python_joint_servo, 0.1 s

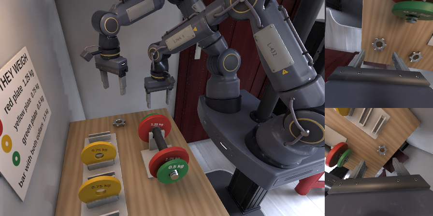R joints 4 33 17 83 -30 71 -18, 521 -202 196, 0 1 -100, 65 -76 0, 76. L joints -65 62 -16 81 3 55 148, 346 -200 101, 0 0 -100, 100 9 0, 76. Torso joints 529. Base. Camera 542 418 521, -27 -78 -57, -95 30 4
right.servo_j([0.076, 0.578, 0.291, 1.456, -0.530, 1.238, -0.322])
right.gripper.move(0.076)
left.servo_j([-1.128, 1.075, -0.281, 1.413, 0.055, 0.961, 2.581])
left.gripper.move(0.076)
torso.move(0.529)
base.move(0.000, 0.000, 0.000)

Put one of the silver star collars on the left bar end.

right.servo_j([0.075, 0.578, 0.292, 1.457, -0.530, 1.238, -0.321])
left.servo_j([-1.108, 1.156, -0.272, 1.438, 0.066, 0.847, 2.567])
